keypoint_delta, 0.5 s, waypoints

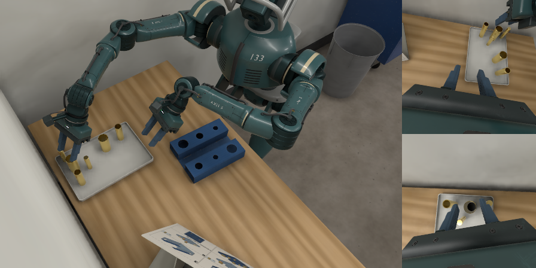R -385 992 615, -32 86 -39, -79 -1 62, 48. L -123 942 646, -55 76 -35, -52 1 85, 40. Base. Camera 1099, 3 82 58, 100 -4 0

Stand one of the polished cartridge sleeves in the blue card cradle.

R502543498 L500500500 B500500500
